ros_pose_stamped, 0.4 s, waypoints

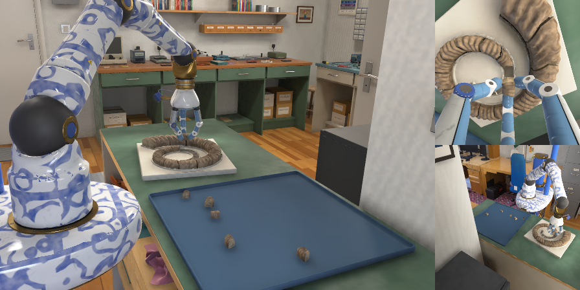R 471 409 75, 0 0 -100, 94 34 0, 20, tips 0 -18 146, 17 10 147, -14 9 146. Base. Camera 78 -716 441, 39 86 -32, 91 -41 2
pose: {position: {x: 0.4711, y: 0.4088, z: 0.0750}, orientation: {x: -0.574, y: -0.819, z: 0.002, w: 0.001}}
gripper: {position: 0.0204}
thumb: {thumb_x: 0.0000, thumb_y: -0.0178, thumb_z: 0.1464}
index: {index_x: 0.0175, index_y: 0.0096, index_z: 0.1472}
middle: {middle_x: -0.0144, middle_y: 0.0089, middle_z: 0.1464}
base: {forward: 0.0000, left: 0.0000, turn_left: 0.000}

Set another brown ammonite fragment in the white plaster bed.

pose: {position: {x: 0.4712, y: 0.4079, z: 0.0423}, orientation: {x: -0.584, y: -0.812, z: 0.001, w: 0.000}}
gripper: {position: 0.0056}
thumb: {thumb_x: 0.0000, thumb_y: -0.0127, thumb_z: 0.1444}
index: {index_x: 0.0090, index_y: 0.0030, index_z: 0.1431}
middle: {middle_x: -0.0112, middle_y: 0.0088, middle_z: 0.1453}
base: {forward: -0.0002, left: 0.0002, turn_left: -0.001}
